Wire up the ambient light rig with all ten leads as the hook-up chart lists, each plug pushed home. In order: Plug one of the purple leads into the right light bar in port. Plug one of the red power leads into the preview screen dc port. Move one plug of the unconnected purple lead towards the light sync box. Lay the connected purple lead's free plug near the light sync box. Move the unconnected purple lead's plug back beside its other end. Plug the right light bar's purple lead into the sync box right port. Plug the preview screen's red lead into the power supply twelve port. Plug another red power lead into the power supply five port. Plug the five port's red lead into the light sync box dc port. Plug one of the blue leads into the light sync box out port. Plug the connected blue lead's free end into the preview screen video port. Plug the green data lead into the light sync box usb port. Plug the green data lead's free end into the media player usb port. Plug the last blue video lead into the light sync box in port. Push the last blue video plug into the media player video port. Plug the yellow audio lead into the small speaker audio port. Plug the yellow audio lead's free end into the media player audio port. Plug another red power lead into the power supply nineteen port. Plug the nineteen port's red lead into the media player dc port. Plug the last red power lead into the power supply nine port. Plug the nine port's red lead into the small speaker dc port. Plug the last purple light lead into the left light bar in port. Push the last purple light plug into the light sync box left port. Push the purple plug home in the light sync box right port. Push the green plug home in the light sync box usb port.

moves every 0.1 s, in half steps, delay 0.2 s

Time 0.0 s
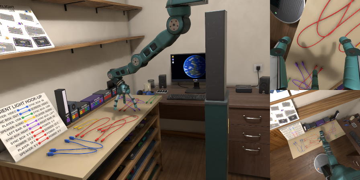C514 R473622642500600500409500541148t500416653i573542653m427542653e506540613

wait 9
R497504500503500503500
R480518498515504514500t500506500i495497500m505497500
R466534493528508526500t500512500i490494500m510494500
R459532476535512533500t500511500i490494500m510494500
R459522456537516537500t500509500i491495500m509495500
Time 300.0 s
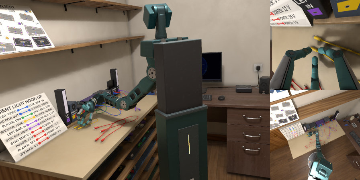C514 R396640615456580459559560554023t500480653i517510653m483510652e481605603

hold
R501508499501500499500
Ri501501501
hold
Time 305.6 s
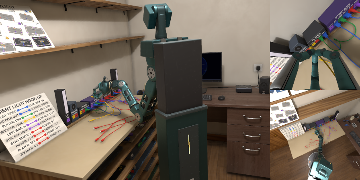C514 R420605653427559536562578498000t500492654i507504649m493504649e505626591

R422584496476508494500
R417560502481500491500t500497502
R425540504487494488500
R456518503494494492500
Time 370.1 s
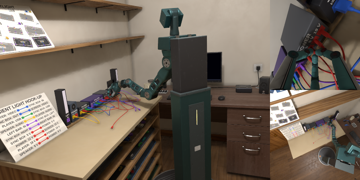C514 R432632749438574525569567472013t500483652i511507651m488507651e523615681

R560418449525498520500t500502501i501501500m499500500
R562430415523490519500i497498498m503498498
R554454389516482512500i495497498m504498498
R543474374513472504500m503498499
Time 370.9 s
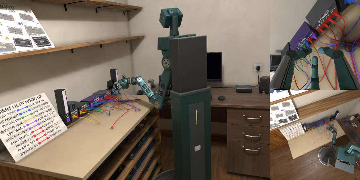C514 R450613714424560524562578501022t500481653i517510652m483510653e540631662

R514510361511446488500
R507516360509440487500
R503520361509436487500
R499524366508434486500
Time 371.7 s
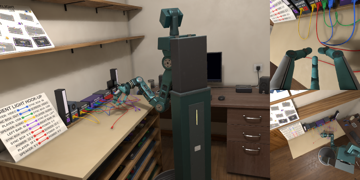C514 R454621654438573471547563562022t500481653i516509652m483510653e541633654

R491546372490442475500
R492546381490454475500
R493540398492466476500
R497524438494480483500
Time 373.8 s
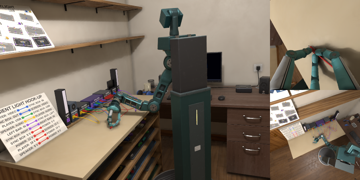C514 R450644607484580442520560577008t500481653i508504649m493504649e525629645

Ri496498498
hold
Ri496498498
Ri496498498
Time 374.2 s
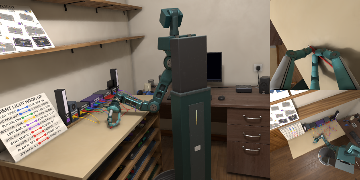C514 R450643607484580442520560577008t500481653i508504649m493504649e525629645

hold
hold
R500490500
R500476500
R500454500
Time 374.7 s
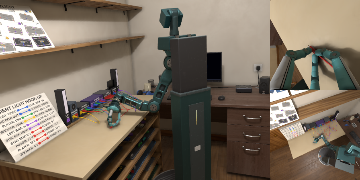C514 R450643607484580442520560577008t500481653i508505649m493504649e525628645

R500442503
R501460501
R500486500
hold
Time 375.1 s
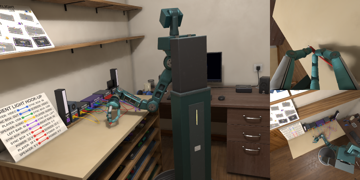C514 R450635607484580442520560577008t500481653i508505649m493504649e522627645

hold
Rt500509500i490494495m511494494
Ri485491489m515492489
hold
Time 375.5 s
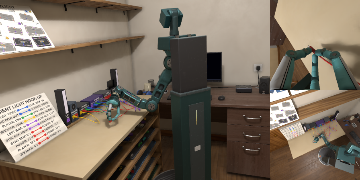C514 R450633607484580442520560577008t500481653i508504649m493504649e521627646

Rt500505499i486492489
Rt500506498
Rt500508496
Rt500509496
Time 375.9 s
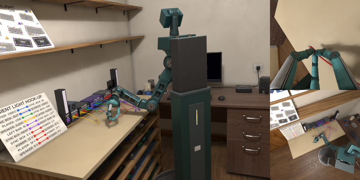C514 R450633607484580442520560577003t500488654i507504649m493504649e521627646

hold
hold
hold
hold
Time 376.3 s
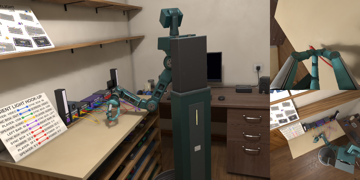C514 R450633607484580442520560577000t500491652i508504649m493504649e521627646

hold
hold
hold
hold
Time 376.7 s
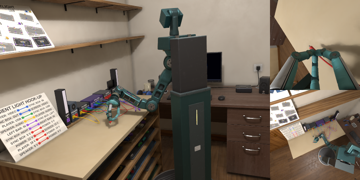C514 R450633607484580442520560577000t500492652i508504649m493504649e521627646

hold
hold
R502466513492510523500
R502434524483522545500
R498432528474530549500
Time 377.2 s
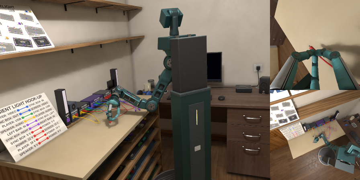C514 R450633607484580442520560577000t500492652i508504649m493504649e521627646

R491446524468536544500
R477458525463540537500
R466466528460544531500
R457474531460546526500
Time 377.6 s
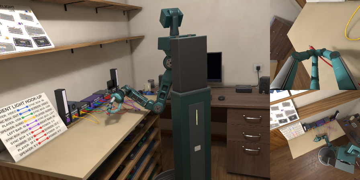C514 R448619612448558437512578561000t500492652i508504649m493504649e536632646

R452480532463548520500
R446488529467552513500
R443496529469554507500
R439502531473554497500
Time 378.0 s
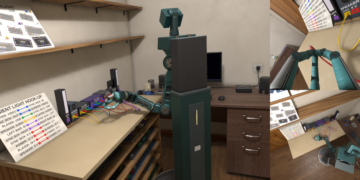C514 R439612619420528447511594533000t500492652i507504649m493504649e547635642

R435508532477556490500
R430514528479556481500
R427524526482556472500
R429526527484556467500t500497501
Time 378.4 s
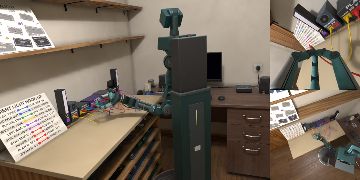C514 R425612626405521477520598507000t500492652i507504649m493504649e547635640

R430532525486554460500t500495501
R427542523490546452500t500494501
R426550521495536449500t500494501
R430552520501522455500t500497500
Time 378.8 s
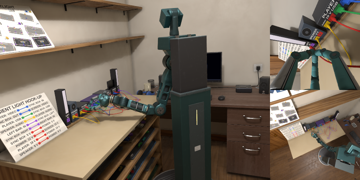C514 R410618633410543511541590482001t500490653i507504649m493504649e530631634

R440548518503510465500t500502499
R465530514502502480500
hold
R500498500500500500500
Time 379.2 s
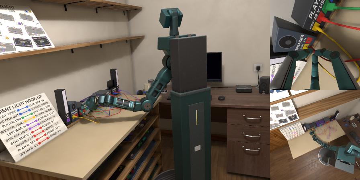C514 R396630638432569526563573472004t500485653i507504649m493504649e509619630

hold
hold
hold
hold
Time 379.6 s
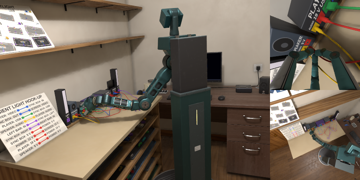C514 R394631639434571526565571472003t500487652i507504649m493504649e507617630

R495500506498500493500
R491502510497498486500
R488502510495498482500
R490504507495498482500
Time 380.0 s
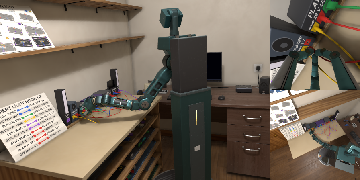C514 R394631639435572526566569472003t500487652i507504649m493504649e506616630

hold
hold
hold
R500500500
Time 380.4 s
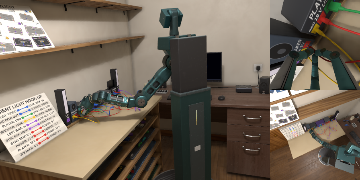C514 R392632641444579523574561471003t500487652i507504649m493504649e501612631

hold
R497498500497502500500
R494496500
R493498502
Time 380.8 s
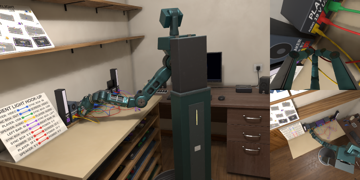C514 R392632641444579523574561471003t500487652i507504649m493504649e501612631

R492498503500502500500
R490498505
R490498505
R490498505
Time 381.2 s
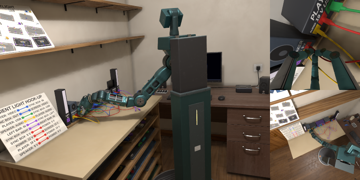C514 R390632641444580523574560469003t500487652i507504649m493504649e500611631

R487498505
R485498508
R485498508t500505500
R485500508t500507500
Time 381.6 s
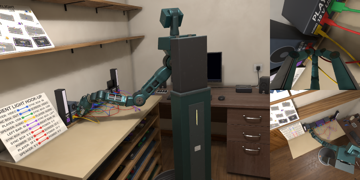C514 R389632641444580523574560469003t500487652i507504649m493504649e498609631

R486502509t500508500
R486504509t500508499
R486506509t500508497
R485508511t500505496
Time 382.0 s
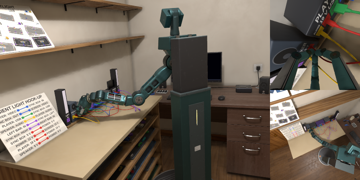C514 R388631642444580523573561469002t500491654i508505649m493504649e497608632

R483508509
R496504502
R496506504t500495500
R496506504t500496500
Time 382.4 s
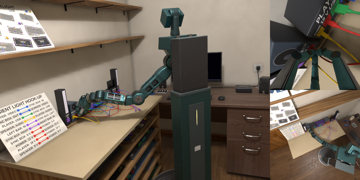C514 R387631642444580523574560469001t500493652i509505649m492504649e496607632

Rt500496501
Rt500500501
hold
Rt500501500i486492491m513493491
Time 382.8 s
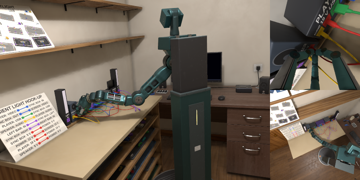C514 R387631642444580523574560469004t500489653i509505649m493504649e497608632

Ri494497497m506497497
Rt500499500i501500500m499500500
R496506507t500498500
Rt500497500i502501500m498501500
Rt500496500i503502500m498501500
Rt500494500i505503501m496502500
R499502501t500492500i509505502m491505502
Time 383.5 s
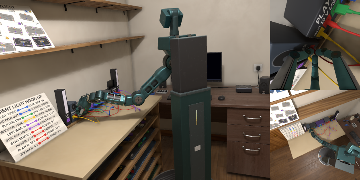C514 R387632643444580523573560469007t500487653i510506649m490506649e497608632

Ri507504503m489507504
Ri504502502m488507504
Rt500496500m490506504
R506490497t500496501
